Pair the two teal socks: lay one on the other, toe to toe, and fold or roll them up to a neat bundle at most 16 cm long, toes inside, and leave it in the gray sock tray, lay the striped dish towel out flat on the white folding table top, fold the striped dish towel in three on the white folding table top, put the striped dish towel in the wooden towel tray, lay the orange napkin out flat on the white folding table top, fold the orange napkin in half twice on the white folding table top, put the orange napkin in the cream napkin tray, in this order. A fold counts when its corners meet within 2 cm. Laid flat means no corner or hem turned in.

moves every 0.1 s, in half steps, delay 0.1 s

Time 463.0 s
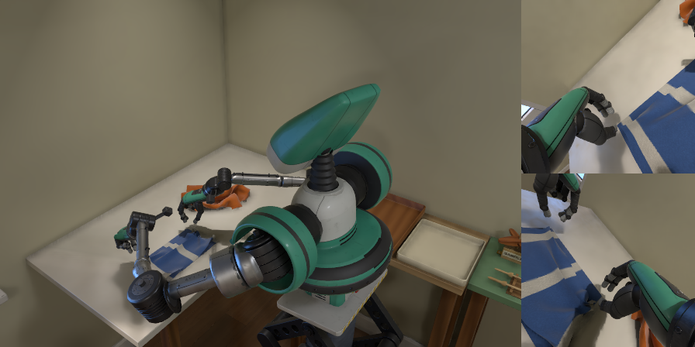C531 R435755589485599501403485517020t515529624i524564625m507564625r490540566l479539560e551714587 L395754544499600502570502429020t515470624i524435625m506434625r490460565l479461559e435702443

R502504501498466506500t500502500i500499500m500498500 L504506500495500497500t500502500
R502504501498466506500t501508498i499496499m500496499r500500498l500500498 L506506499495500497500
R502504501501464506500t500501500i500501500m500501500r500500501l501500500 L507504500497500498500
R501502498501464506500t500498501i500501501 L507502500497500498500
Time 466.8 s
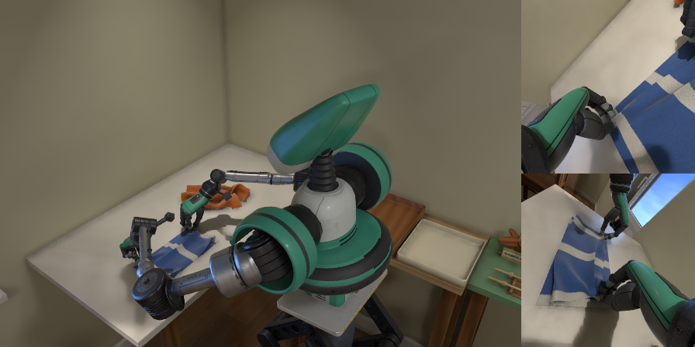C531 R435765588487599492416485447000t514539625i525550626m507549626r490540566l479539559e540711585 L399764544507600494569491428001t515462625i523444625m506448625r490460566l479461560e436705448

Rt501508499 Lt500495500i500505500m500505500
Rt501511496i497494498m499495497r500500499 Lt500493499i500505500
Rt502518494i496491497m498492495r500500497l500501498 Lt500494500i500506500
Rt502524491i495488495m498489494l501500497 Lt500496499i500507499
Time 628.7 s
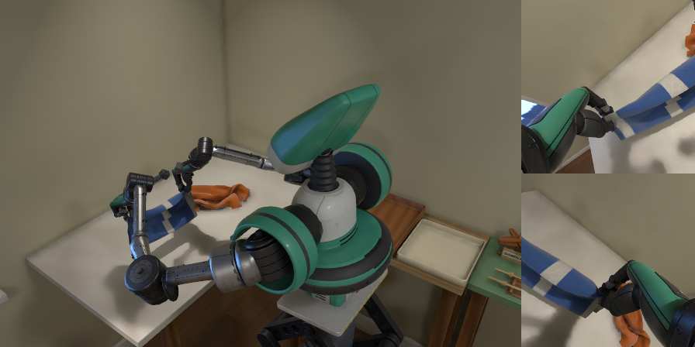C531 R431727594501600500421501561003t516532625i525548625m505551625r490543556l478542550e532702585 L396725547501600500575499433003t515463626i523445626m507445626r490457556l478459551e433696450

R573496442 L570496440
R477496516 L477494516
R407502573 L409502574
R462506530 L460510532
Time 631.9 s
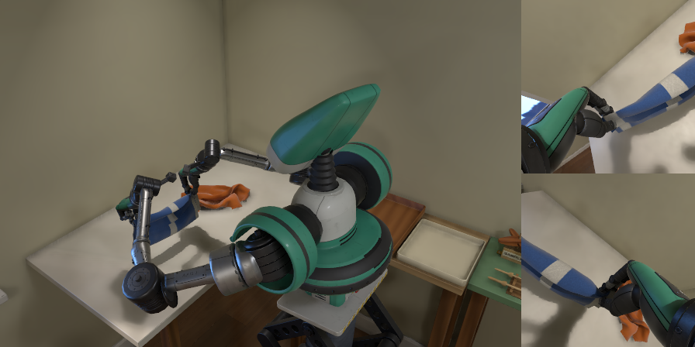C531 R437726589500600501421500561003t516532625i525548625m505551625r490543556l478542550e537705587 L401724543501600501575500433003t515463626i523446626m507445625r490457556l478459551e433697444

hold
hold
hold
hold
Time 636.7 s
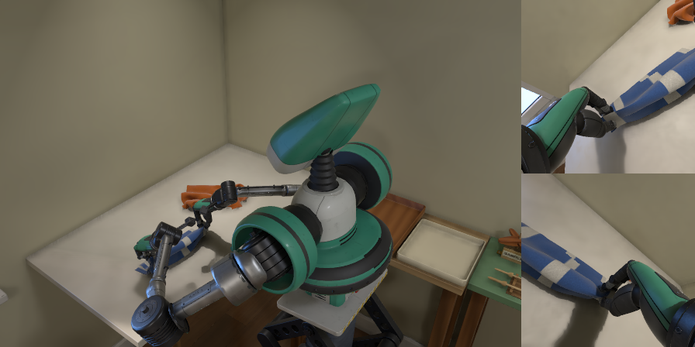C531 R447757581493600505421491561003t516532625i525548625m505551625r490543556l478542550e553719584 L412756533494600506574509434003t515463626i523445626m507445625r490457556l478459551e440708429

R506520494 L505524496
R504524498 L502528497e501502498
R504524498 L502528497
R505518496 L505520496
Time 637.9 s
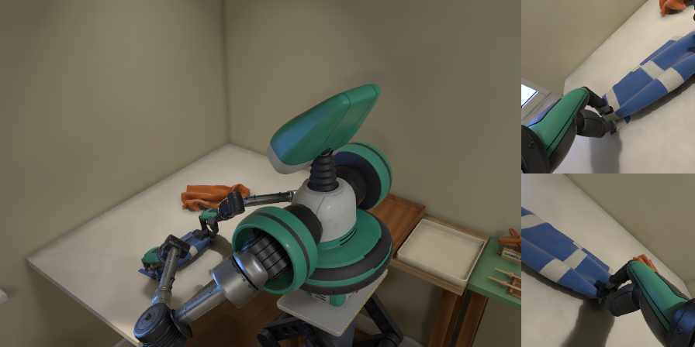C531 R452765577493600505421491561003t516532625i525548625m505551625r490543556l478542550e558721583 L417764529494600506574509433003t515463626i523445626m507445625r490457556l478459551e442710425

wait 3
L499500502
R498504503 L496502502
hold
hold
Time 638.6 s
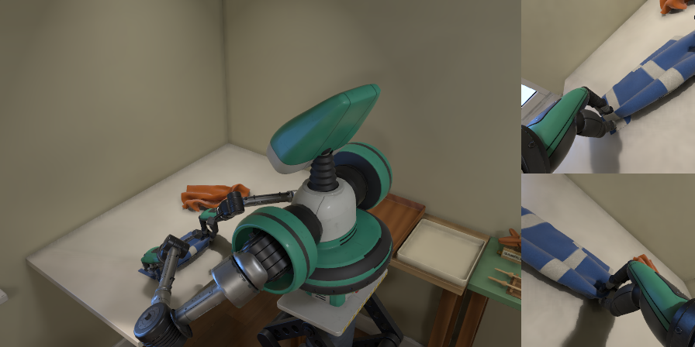C531 R452765578493600505421491561003t516531625i525548625m505551625r490543556l478542550e558721583 L417765530494600506574508434003t515463626i523445626m507445625r490457556l478459551e442710425

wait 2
L500502500
hold
L500504500
R499502502 L499504502
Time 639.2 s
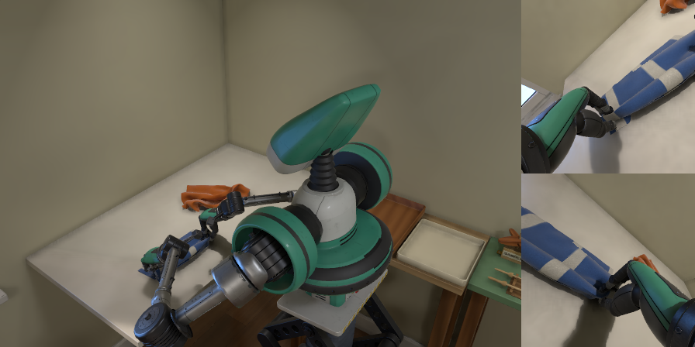C531 R452765578493600505421491561003t516531625i525548625m505551625r490543556l478542550e558721583 L417765530494600506574509434003t515463626i523445626m507445625r490457556l478459551e442710425

R499504502
R500502500 L500502500
L500504500
R500502500
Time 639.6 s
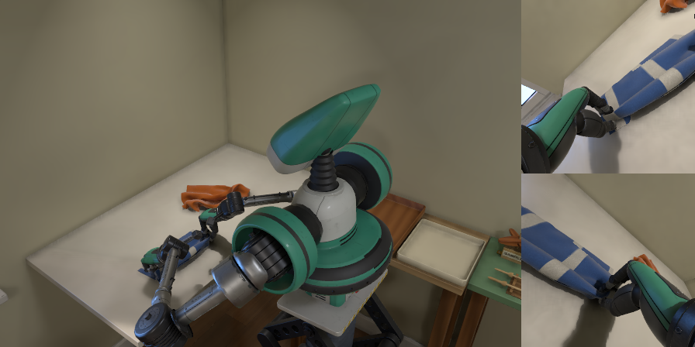C531 R452765578493600505421491561003t516531625i525548625m505551625r490543556l478542550e558721583 L417766530494600506574509434003t515463626i523446626m507445625r490457556l478459551e442711425

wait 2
Rt501521493 Lt502477492
Rt501517495i497495498m501496498r500499502l500499501 Lt501483494i499507497m499506497r500501502l500500501
Rt500508498i499506501m501504500r500500504l501498505 Lt500494497i500500498m499499498r500503504l501501503
Rt499502499i500512501m501510500r500497509l500499506 Lt500503499i500493500m500495500r500501506l501502507
Rt499500500i500513501m500510500r500498507l501498507 Lt500505499i500493499m500494500r500501505l500501505
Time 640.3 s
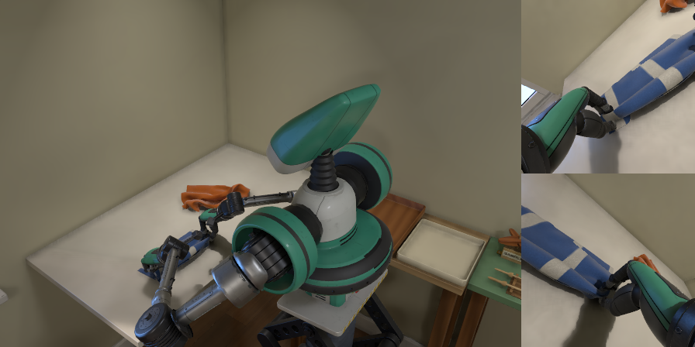C531 R452765578493600505421491561005t516533625i524552626m506554625r490542559l478540553e558721583 L417766530494600506574508434005t515463625i524444626m506443625r490459558l478459553e442711425

Ri499511499m500508500 Lt500506499i500494499m500495500l500501503
Ri499505499m500503500r500500502 Li500498499m500498500r500500502l500500502
Ri499500499l500500501 Lt500501500r500500502
Rm500499500r500500501 Lt500499500i500498500r500501503l501500502
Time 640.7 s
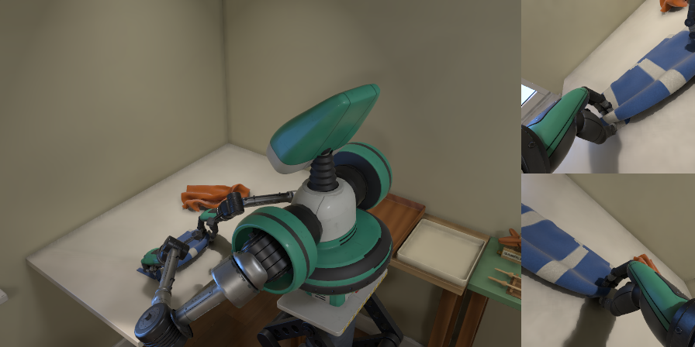C531 R452766578493600505421491561016t515532625i523563625m506563625r490540566l479539559e558721583 L417766530494600506574508433016t515469624i524438625m506438625r490459564l478461558e442711425

R500500500 L500500500t500494499i500501500m500502499
R500502500 L500502500t501490497i499503499m500504498r500500498l500500498
Lt501488497i499505499m500505498r500500497l500500497
Lt501492498m500503499
R500500500 Lt500495499i500502500r500500497l501499498
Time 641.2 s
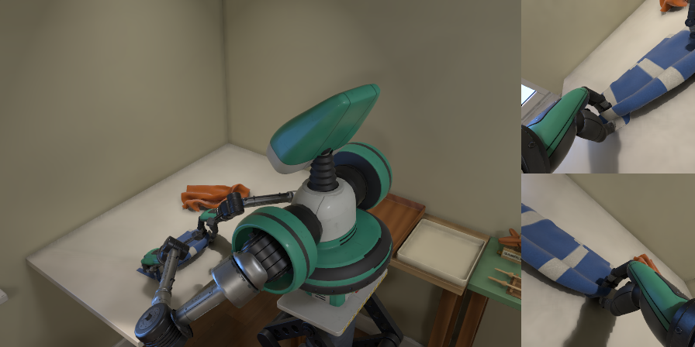C531 R451766578493600505421491561015t515532625i523562625m506562625r490540566l479539559e558721583 L417766530494600506574508433006t516462622i523439624m506441624r490459563l479461557e442711425

Lt500497499l501499498
Rt500498499i500502500m500502500 Lt500498500i500501500m500502500l500500498
R500500500t500493499i500507500m500507500 Lt500501500i500499500m500499500l501500500
R500502500 Lt500508501i500495501m500495501r500500502l501501502
R500504500t500495500 Lt500512501i500492501m500491501r500500504l500501504
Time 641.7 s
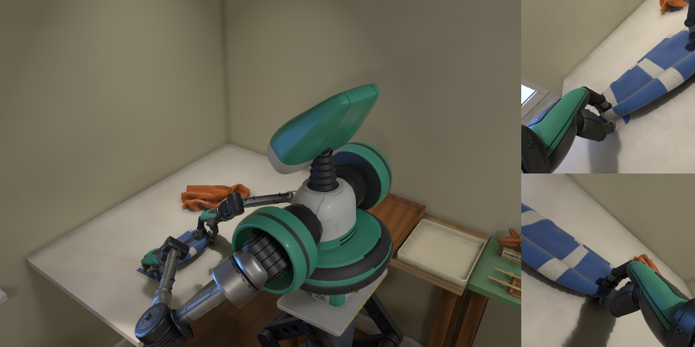C531 R451766578493600505421491561019t515530624i523564625m506564625r490540566l479539559e558721583 L417766530494600506574509433007t515462623i523439625m507441624r490460560l479460554e442711425

R500504500 Lt500512501m500492501
R500504500 Lm500494501r500499503l500500503
Lt500505500m500497500r500500502l500500502
Lm500499500
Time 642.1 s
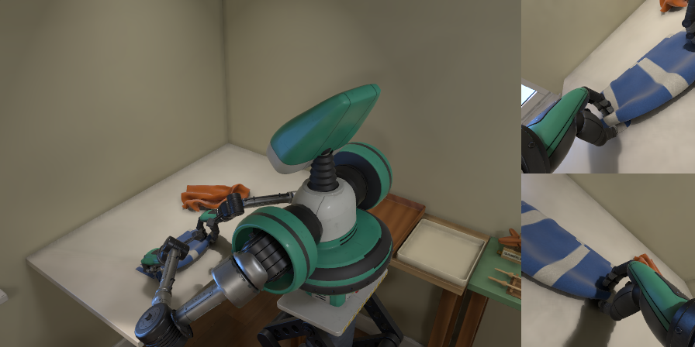C531 R451767578493600505421491561029t515525624i523569625m506569625r490540566l479539559e558722583 L417766530494600506574509433027t515474624i523432626m507432625r490459564l479461558e442711425

hold
Rt501499501 L500502500t500502501
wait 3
Rt501496500i500502500m500502500 L500504500t500504500i500498500m500498500
Rt501490500i500507500m500508500 Lt500511500i500492500m500493500
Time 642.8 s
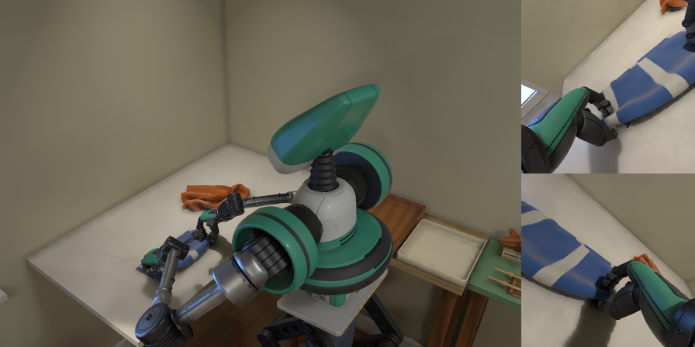C531 R451766578493600505421491561028t515525625i523569625m506569625r490540566l479539559e557721583 L417766530494600506574509433029t515475624i523431626m507431625r490460566l479461560e442711425

Rt501488500 Lt500512500
Rt501488500 Lt500512500
Rt501490500 L500504500t500509500
hold
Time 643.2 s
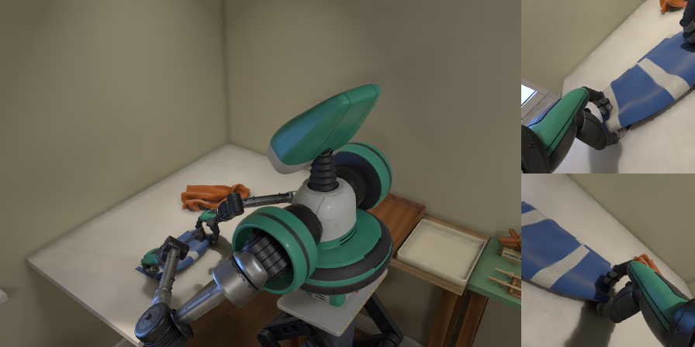C531 R451766578493600505421491561043t516518624i523576625m506576625r490540566l479539559e557721583 L417766530494600506574508433045t515484624i523424626m507424625r490460566l479461560e442711426

hold
Rt500495501
Rt500496501 Lt501502501
R501504498t499504500i500498500m500498500r500500499
Rt500510499i500496500m500496499r500500497l500500498 L501504498t501501501
Rt500512499i500495500m500495499l501500497
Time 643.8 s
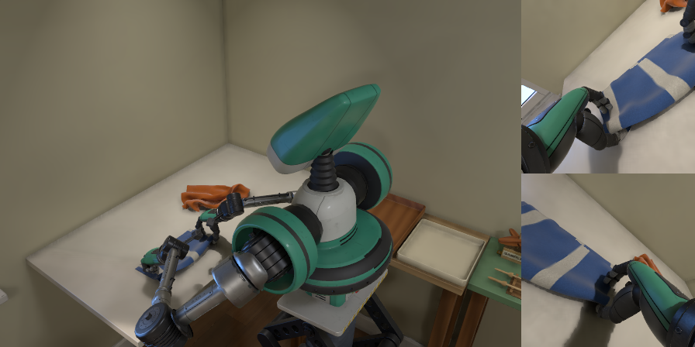C531 R451766578493600505421491561042t515517624i523574625m506575625r490540565l479539559e557722583 L417766530494600506574508433046t515485625i523423626m507424625r490460566l479461560e442711426

Rt499500500i500502500m500501500r500500501l500500501 Lt501500500
Rm500503501l500500502
Rt499491501l500500502 Lt501500500
Rt499492501
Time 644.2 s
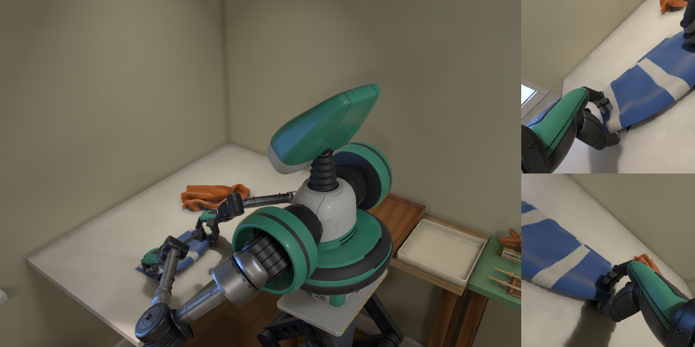C531 R451767578493600505421491561038t515522624i523575625m506575625r490540565l479539559e557722583 L417766530494600506574508433046t515485624i523423626m507424625r490460566l479461560e442711426

Rt499492501 Lt501499500
Rt499490501i500503500m500503500 L500504500t501503500i500496500m500496500
Rt500484500i500508500m500508500 Lt501508500i500492500m500491500
Rt500483500i500508500m500508500 Lt501510500
Rt500484499 Lt501510500
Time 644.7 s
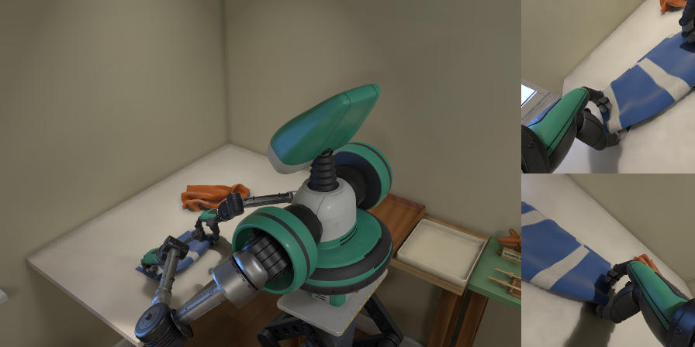C531 R451766578493600505421491561053t515513625i523581625m506581625r490540566l479539559e557721583 L417766530494600506574508433054t515487624i523418626m507418625r490460566l479461560e442711426

Rt500488499 Lt501508500
R503504499
Rt500496500
Rt500499500
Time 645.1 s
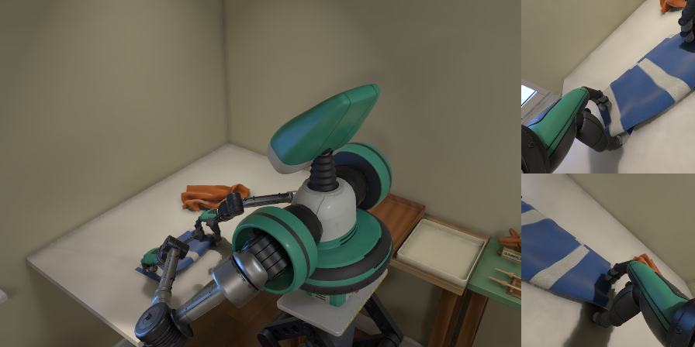C531 R451766578493600505421492561068t515501624i523584625m506584625r490540566l479539559e557721583 L417766530494600506574508433062t516493624i523416626m507415625r490460566l479461560e442711426

Rt500501500 L501504498
Rt500502500 Lt500502500
Rt500504500 Lt500501500
Rt500505500
Rt500506500 Lt499500500
R499504502500500500500t500507501
R499504502498500496500t500507501 Lt499500500
R497502501495500492500t500508501 Lt499499500
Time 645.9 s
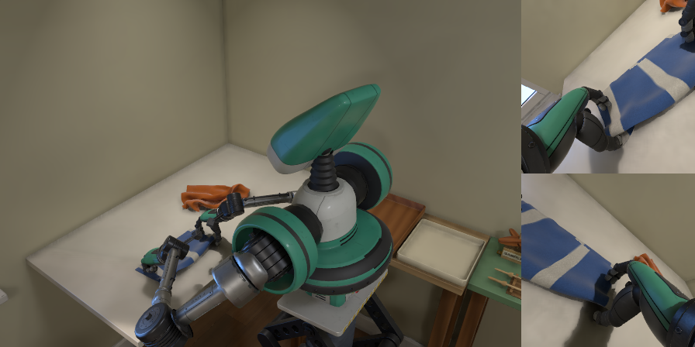C531 R452766578494600504421492561065t515505624i523584625m506584625r490540566l479539559e557721583 L417766530494600506574508434062t515493624i523416626m507415625r490460566l479461560e442711426

R496502502495500492500
R496502502494500494500 Lt499499500
Rt500499500 Lt499498500
hold
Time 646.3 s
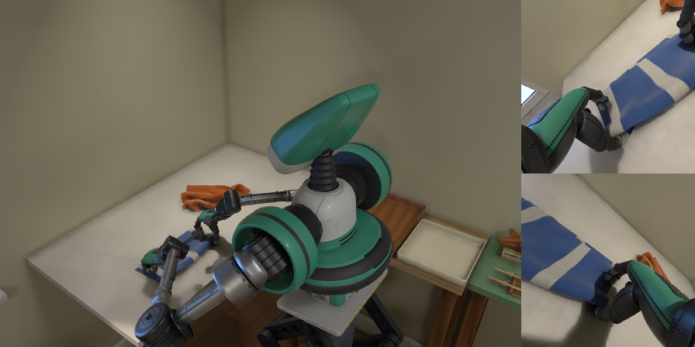C531 R451767578498600501421498561057t515512625i523584625m506584625r490540566l479539559e555721583 L417766530494600506574508434062t515493624i523416626m507415625r490460566l479461560e442711426

Lt499498500
Rm500501500 Lt499498500
Rt500499500 Lt499497500
Ri501501501m500501501
hold
R500504500m500501501
Lt500498500
R500506500499500497500
Ri500501499
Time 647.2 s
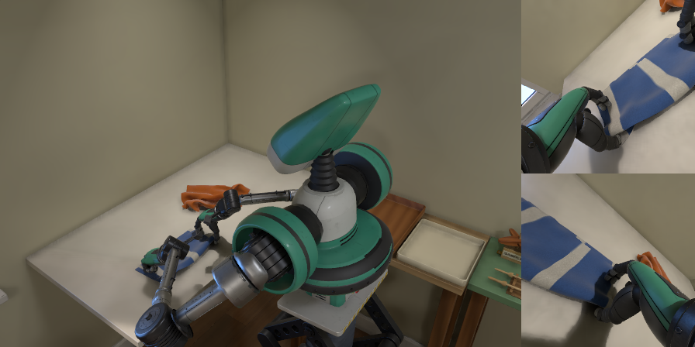C531 R451766578498600501421498561060t515510625i524584626m506584626r490540566l479539559e555721583 L417766530494600506574508434061t515491624i523416626m507415625r490460566l479461560e442711426

hold
Rm500502500
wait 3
R499506502t500496499i501505500m500505500
R495506504t500494499i501507500m500508500 L499502502
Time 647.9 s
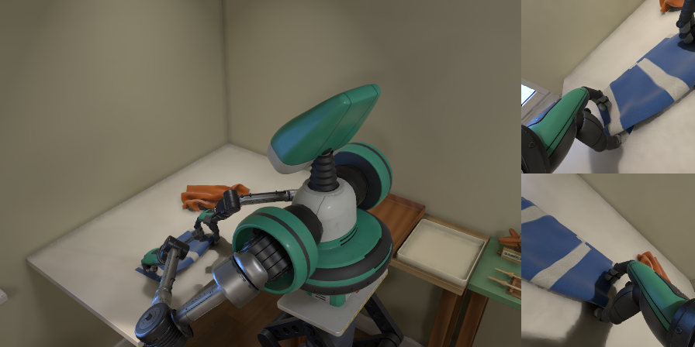C531 R451767578499600501421499561060t515510625i524585625m506585625r490540566l479539559e555721583 L417766530494600506574508434060t515491624i523416626m507415625r490460566l479461560e442711426

R493506507i500508500m500508500
Rt500497500i500506500m500507501
Ri500504500
Lt501499501
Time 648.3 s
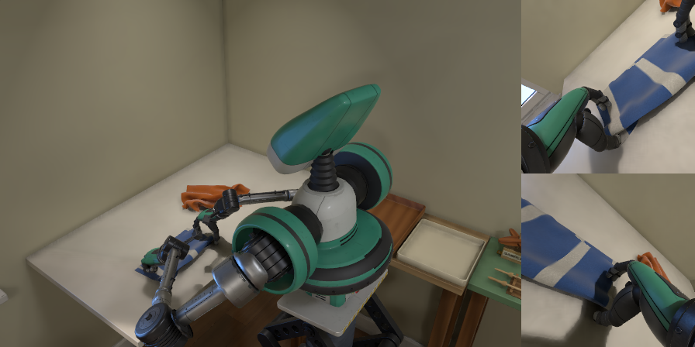C531 R450767578499600501421499561074t515504624i524592625m506592625r490540566l479539559e554721583 L417766530494600506574508434060t515490624i523416626m507415625r490460566l479461560e442711426

Ri500501500m500501501
hold
Ri500499500m500500501 Lt501499500
R499506502t500496500i500503500m500504500
R495506504t500495500i500505500m500506500
R491506506i500506500
Rm500505501
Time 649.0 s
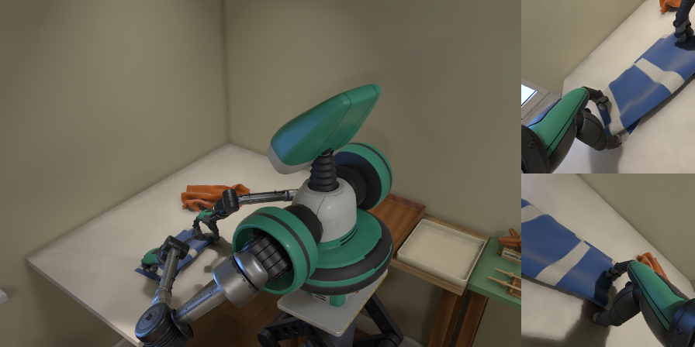C531 R450767579499600501421498561079t515501624i524594625m506594625r490540566l479539559e554721583 L417766530494600506574508433060t515490625i523416626m507415625r490460566l479461560e442711426

R498504503
Ri500501500 Lt501500500
Ri500499500m500501500 Lt501500499
Rm499500500
Rm500499500
Ri500499500
R499504502t500496500i500503500m500503500 L500502500
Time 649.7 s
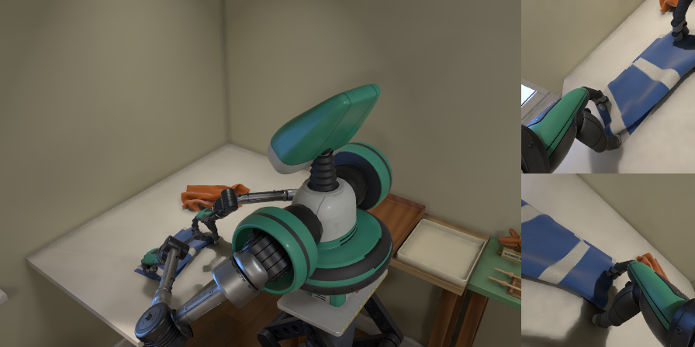C531 R449767579499600501421499561083t515499624i524597625m507597625r490540566l479539559e553721582 L417766530494600506574508433060t515491624i523416626m507415625r490460566l479461560e442711426

R495506504t500495500i500505500m499505500
R493506507m499506501 Lt501500501
Ri500503500
hold
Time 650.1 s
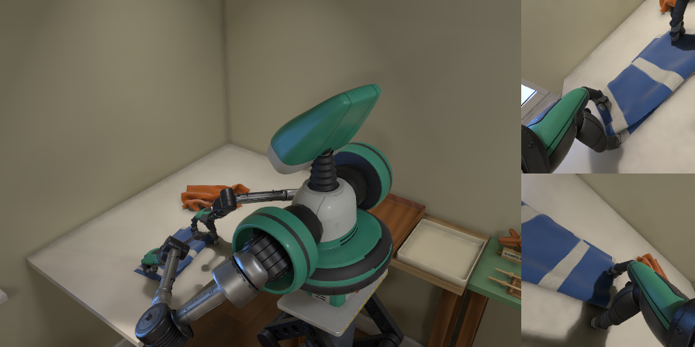C531 R448767580499600501421498561093t515494624i524601625m506602625r490540566l479539559e553720582 L417766530494600506574508433060t515490624i523416626m507415625r490460566l479461560e442711426

Rm500501500
hold
Ri500500499m500499500
hold
R499502502i500500499
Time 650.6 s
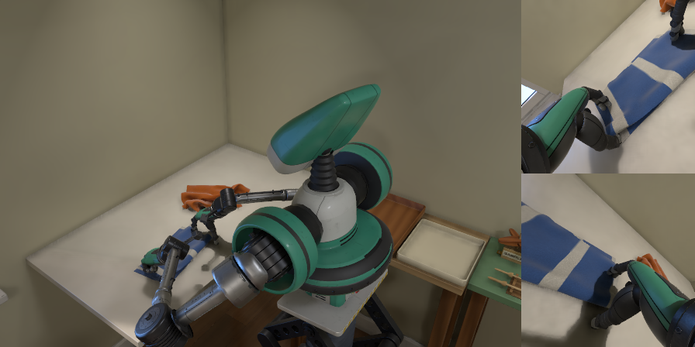C531 R448767580499600501421498561093t515494624i524601625m506602625r490540566l479539559e553720582 L417766530494600506574508433060t515490625i523416626m507415625r490460566l479461560e442711426

R501494503497496498500i500499500m500499500 Lt501501500
R504484505497490498500
R505472508498486496500m500498500
R505470510498482496500m500499500
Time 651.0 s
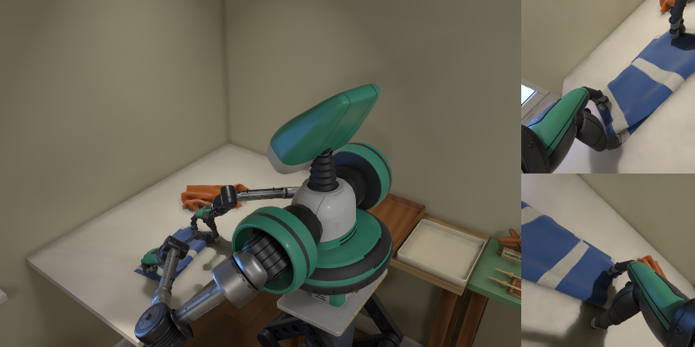C531 R449765581500600500418500557092t515494624i524601625m506601625r490540566l479539559e553720583 L417766530494600506574508433061t515491624i523416626m507415625r490460566l479461560e442711426

R506480513499480494500
R506492520499480494500
R501496532502480494500
R498498539502480494500
